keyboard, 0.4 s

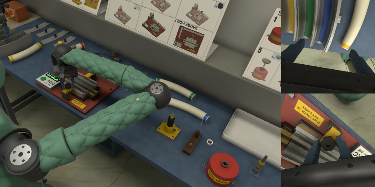R -310 892 987, -1 100 0, -96 -1 -28, 40. L -787 825 1376, 0 100 0, 80 0 -61, 110. Camera 992, 6 68 73, 100 -8 0

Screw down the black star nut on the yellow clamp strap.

R> r1 s1 q1
